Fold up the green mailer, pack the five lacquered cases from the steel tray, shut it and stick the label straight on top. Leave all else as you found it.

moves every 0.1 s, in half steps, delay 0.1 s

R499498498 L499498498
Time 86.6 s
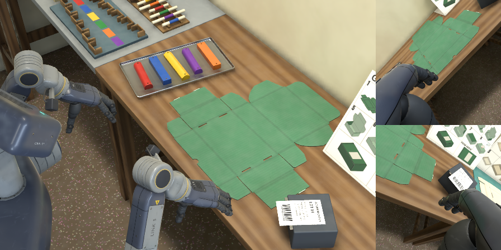C545 R505783461500600500594500535096t515488623i521606624m504606625r487607622l472604602e467794408 L434759516500600500406500466096t515512623i521394624m504394625r487393622l472396602e360767511

B502503502
B507512507
B513523514
R500502506 B519534520
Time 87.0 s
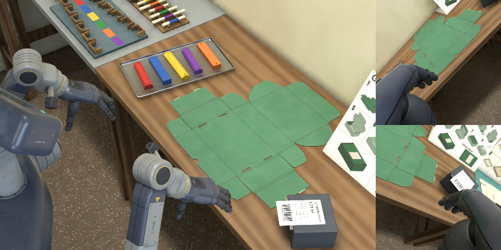C545 R505783463500600500593500536096t515488623i521606624m504606625r487607622l472604602e467794411 L433759517500600500406500465096t515512623i521394624m504394625r487393622l472396602e359767513

B523543526
B527550530
B529553532
B529554532
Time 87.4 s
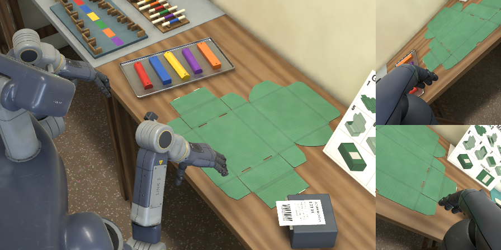C545 R503783496500600500590500544096t515488623i521606624m504606625r487607622l472604602e470794435 L427759543500600500410500457096t515512623i521394624m504394625r487393622l472396602e354767529

B528553532
B526549530
B523543526
B519534520
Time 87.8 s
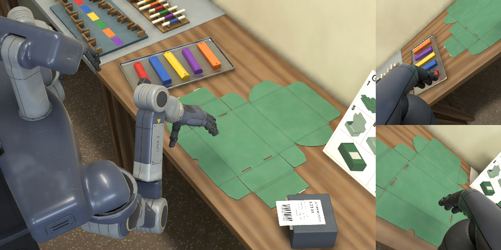C545 R498783526500600500586500551096t515488623i521606624m504606625r487607622l472604602e470794467 L419760567500600499414500449096t515512623i521394624m504394625r487393622l472396602e346767549

B513523514
B506512507
hold
hold
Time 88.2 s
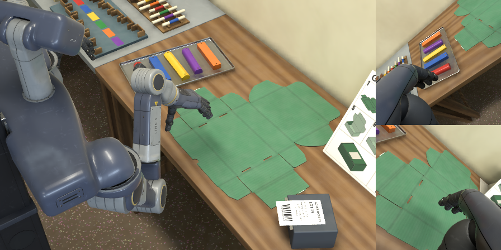C545 R495784542500600500584500555096t515488623i521606624m504606625r487607622l472604602e469794482 L413760580500600499416500446096t515512623i521394624m504394625r487393622l472396602e342767559

hold
hold
hold
hold
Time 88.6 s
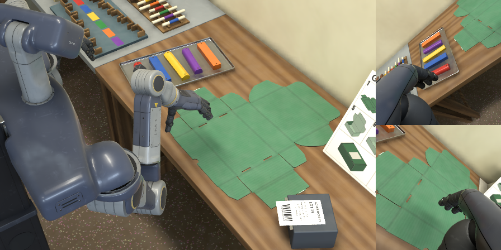C545 R495783541500600500584500555096t515488623i521606624m504606625r487607622l472604602e469794482 L413759579500600500416500446096t515512623i521394624m504394625r487393622l472396602e342767559

hold
hold
hold
hold
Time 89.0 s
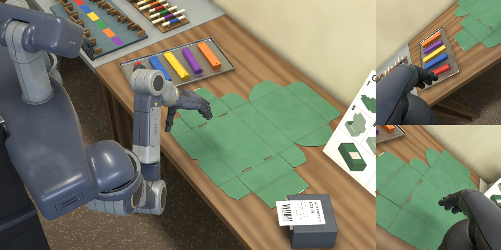C545 R495783542500600500584500555096t515488623i521606624m504606625r487607622l472604602e469794482 L413759579500600500416500446096t515512623i521394624m504394625r487393622l472396602e342767559

L499496498
R499500498e498496493 L499490498e500492500
Re496492486 L501482496e502484501
Re495488480 L501474496e502476499
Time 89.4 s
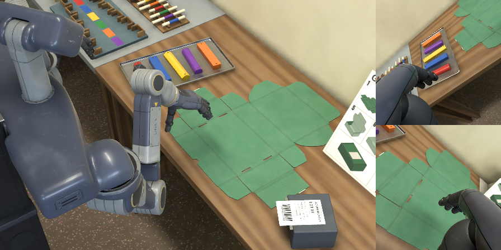C545 R495783542500600500584500555096t515488623i521606624m504606625r487607622l472604602e469794481 L413758579500600500416500446096t515512623i521394624m504394625r487393622l472396602e342766559

Re494484476 L499468496e501472498
Re495482474 L499464498e501466498
Re493480473 L499462498e501464498
Re493478473 L499462498e500464500
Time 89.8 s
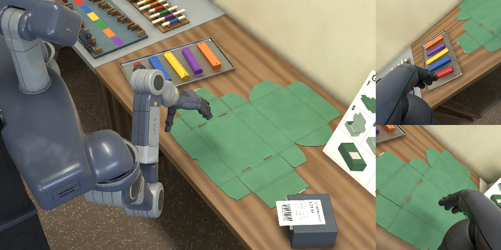C545 R495783542500600500584500555096t515488623i521606624m504606625r487607622l472604602e468791477 L413751579500600500416500446096t515512623i521394624m504394625r487393622l472396602e342759559

Re495478474 L499464498e500466500
Re496480478 L501468496e500470500
R501498498e497482482 L501474496e500476500
Re497488489 L499482498e500484500
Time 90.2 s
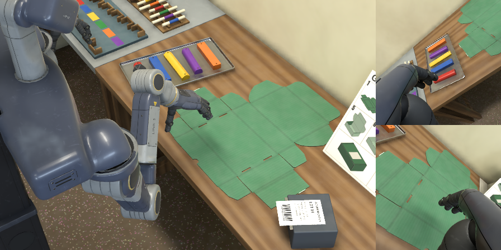C545 R495784542500600500584500555096t515488623i521606624m504606625r487607622l472604602e467786471 L413744579500600500416500446096t515512623i521394624m504394625r487393622l472396602e342752559

L499490498e500492500
hold
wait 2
Rm500498500
Ri498500500m500481499r500489501l500498501
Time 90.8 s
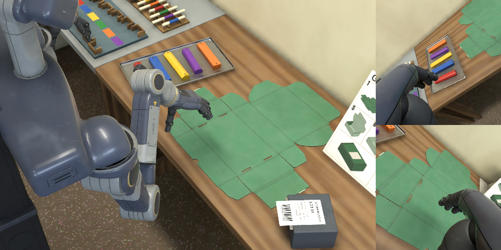C545 R495784542500600500584500555096t515488623i521606624m504606625r487607622l472604602e466784470 L413742579500600500416500446096t515512623i521394624m504394625r487393622l472396602e342749559

Ri496500500m500456485r500458494l502476507
Ri495500500m502445462r502436467l506446496
Rm502458456r503448447l507438468
Ri498500500m502481468r502476456l504462454
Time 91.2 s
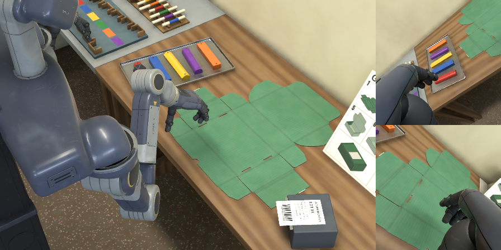C545 R495783542500600500584500555081t515488623i517606624m504562610r488564614l474578609e466784470 L413742579500600500416500446096t515512623i521394624m504394625r487393622l472396602e342749559

Rl502488462
Rm500499494l500500484
Rt500501500i500499500m500500496r500501495l501500494
R500502492502498499500t500509501i500491501
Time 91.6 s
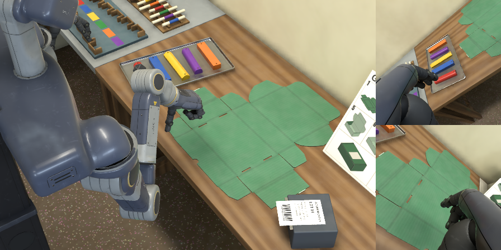C545 R495783542500600500584500555071t515488623i516605624m506543578r490540570l479539562e466784470 L413742579500600500416500446096t515512623i521394624m504394625r487393622l472396602e342749559

R503506482505496495500t500513501i500488501m500500498
R504514472508492492500t500514499i499485495r500500499
R506520464511488491500t500512493i500486489
R508524457513484489500t500513486i501486483
